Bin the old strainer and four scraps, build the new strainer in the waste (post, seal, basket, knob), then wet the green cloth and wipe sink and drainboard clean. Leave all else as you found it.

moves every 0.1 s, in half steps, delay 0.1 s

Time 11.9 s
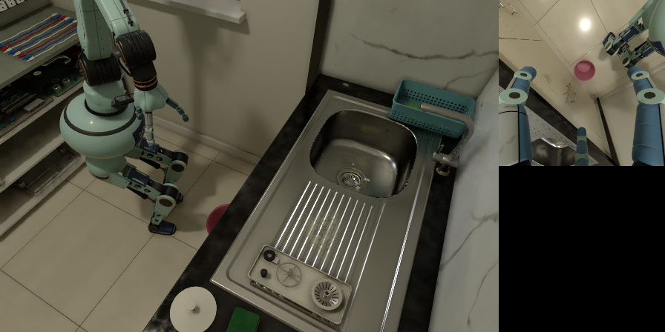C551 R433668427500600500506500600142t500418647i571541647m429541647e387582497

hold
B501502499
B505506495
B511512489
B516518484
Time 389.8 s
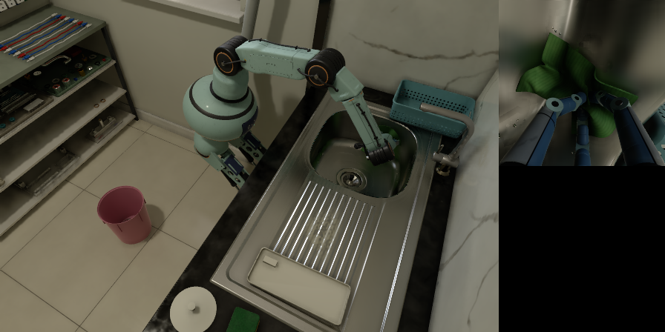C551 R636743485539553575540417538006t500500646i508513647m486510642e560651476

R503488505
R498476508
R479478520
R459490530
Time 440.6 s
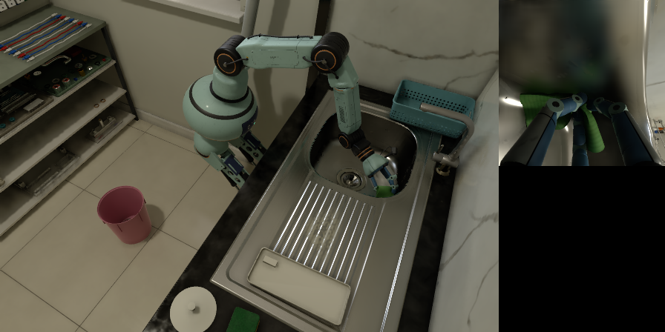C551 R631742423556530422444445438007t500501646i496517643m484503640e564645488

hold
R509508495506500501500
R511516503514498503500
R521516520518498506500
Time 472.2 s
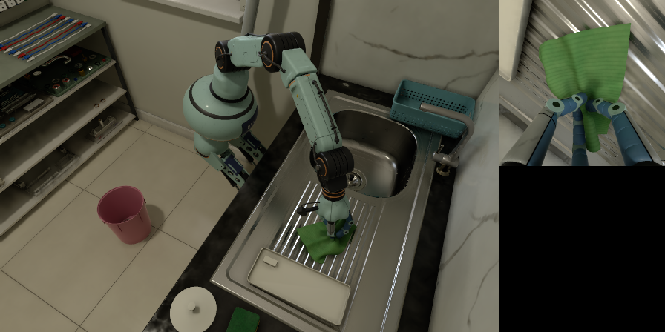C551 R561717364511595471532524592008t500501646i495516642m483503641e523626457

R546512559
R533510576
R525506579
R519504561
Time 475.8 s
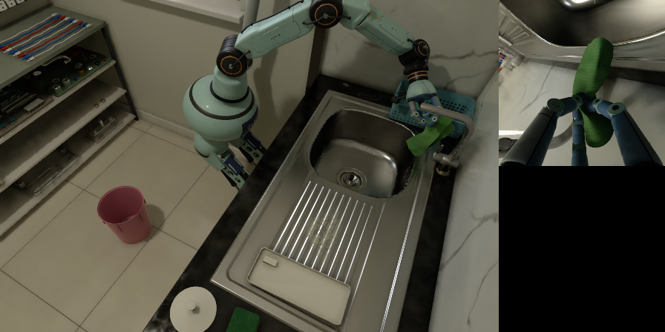C551 R649690451512555417599503516007t500501646i495515642m482503642e560619513

R551524461484506493500
R532518457
R513510457496500498500
R501504467
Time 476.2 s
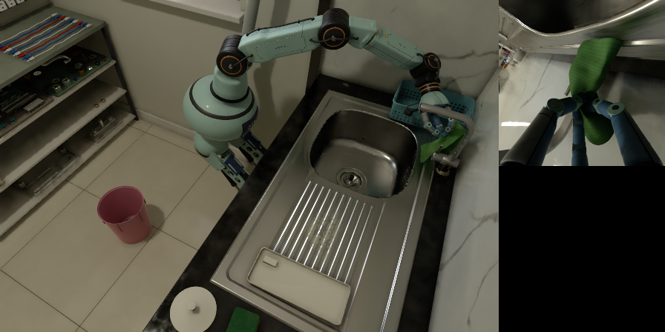C551 R658694442510548413599501512007t500501646i495515642m482503642e570637511

R497502476
R497502483
R497500488
R494500487
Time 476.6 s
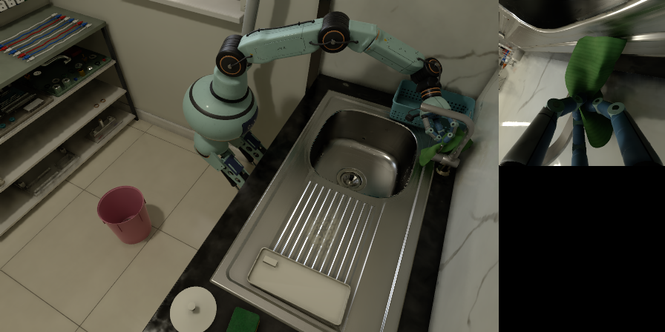C551 R657695437511547412599500512007t500501646i495515642m482503642e570638508

R491500485
R491498485
R491496485
R491498482
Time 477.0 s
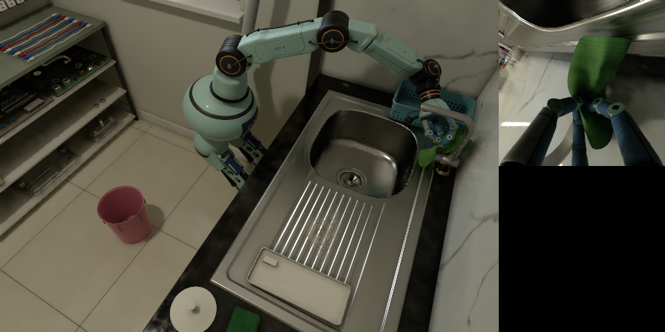C551 R656695435511547412599500512007t500501646i495515642m482503642e569637507

R491500482
R491500485
R492500486
R494500487
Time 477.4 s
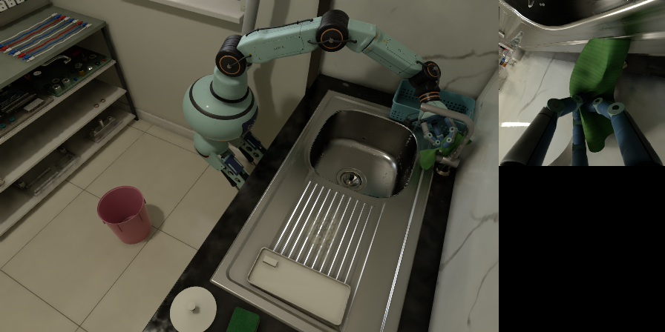C551 R654695431511547412599500512008t500501646i495515642m482503642e568635505

R495500489
hold
hold
hold
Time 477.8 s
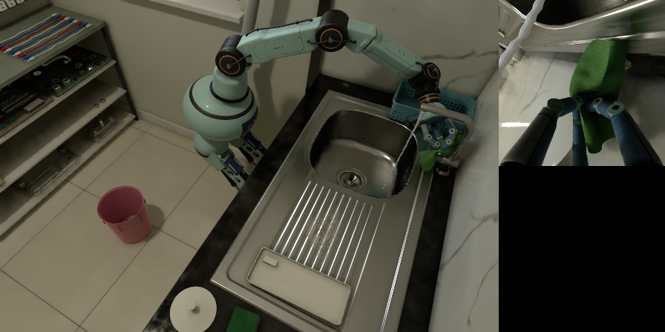C551 R653695430511547412599500512008t500501646i495515642m482503642e567635505

hold
hold
hold
R497494514
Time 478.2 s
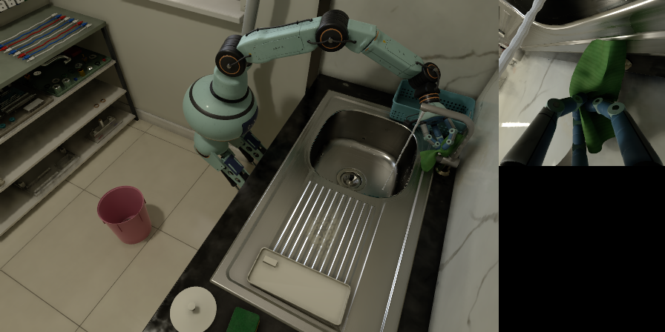C551 R653695430511547412599500512008t500501646i495515642m482503642e567635505

R493488530
R488482545
R483480557502500499500
R474492572512496500500
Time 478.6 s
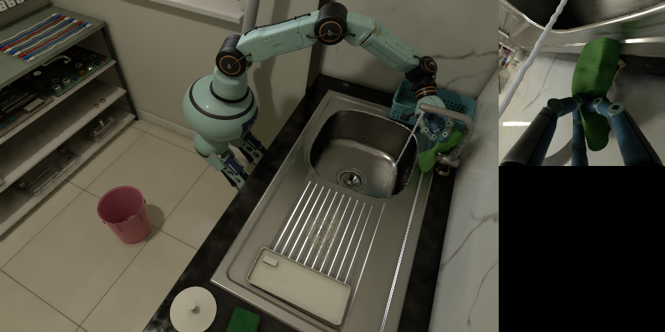C551 R651692437511547412599500513007t500501646i495515642m482503642e566630507

R464508579523494500500
R455526577531492500500
R451542565531492500500
R450564538524492501500
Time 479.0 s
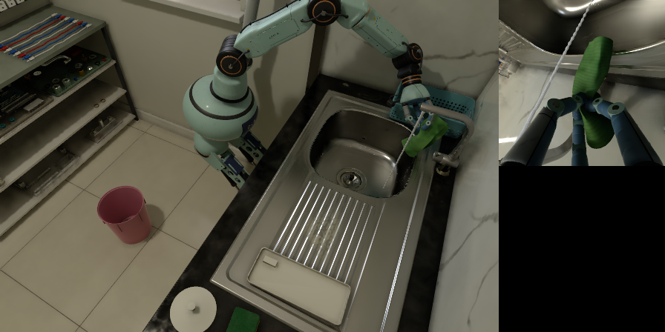C551 R643695454516561422598497518007t500501646i495515642m482503642e559617513

R451580509518490506500
R453590492515490505500
R457588484512490504500
R470570478509492504500
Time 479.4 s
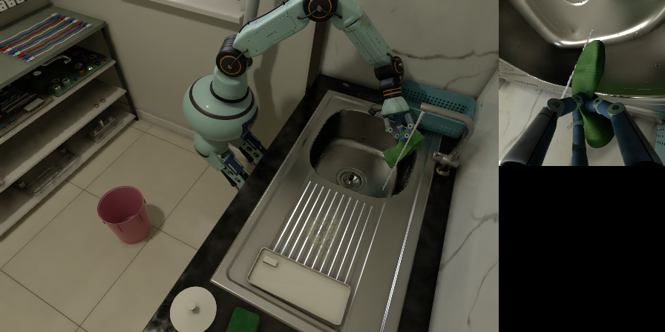C551 R632713456520570432597497525007t500501646i495515642m482502642e555613511

R483552473506494501500
R494540471502494499500
R498532471499494498500
R500524477
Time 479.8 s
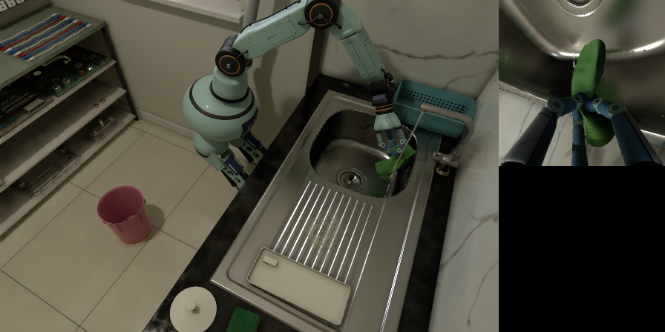C551 R629725450522572435595497530007t500501646i495515642m482502642e556616506

R501514486499498498500
R500506493
hold
hold
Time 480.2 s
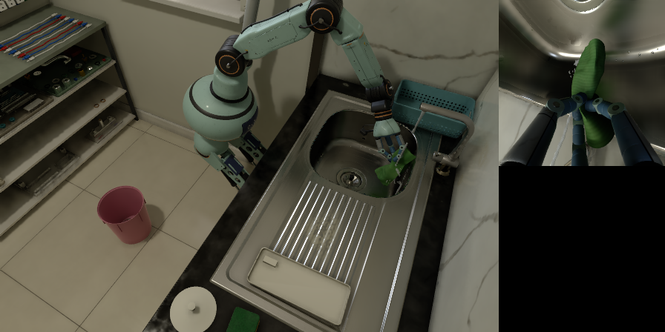C551 R630728447524572435595497531007t500501646i495515642m482502642e558619504

hold
hold
hold
hold
